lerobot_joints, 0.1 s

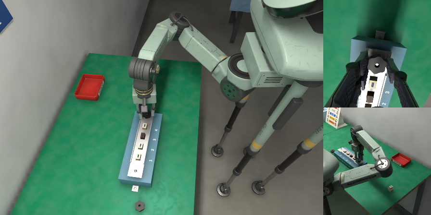R joints 51 104 -70 121 -67 100 -17, 598 80 99, 0 -1 -100, -100 -3 0, 33. Torso joints 554. Base. Camera 528 599 857, 1 -58 -81, -100 0 -2
{"j1.pos": 51.1, "j2.pos": 104.3, "j3.pos": -69.8, "j4.pos": 120.8, "j5.pos": -67.4, "j6.pos": 99.7, "j7.pos": -17.4, "grip.pos": 27, "t1.pos": 554.3, "forward.pos": 0.0, "left.pos": 0.0, "turn_left.pos": 0.0}

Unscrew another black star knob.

{"j1.pos": 50.7, "j2.pos": 103.8, "j3.pos": -69.9, "j4.pos": 120.5, "j5.pos": -67.4, "j6.pos": 99.6, "j7.pos": -48.2, "grip.pos": 0, "t1.pos": 555.7, "forward.pos": 0.1, "left.pos": 0.0, "turn_left.pos": 0.0}
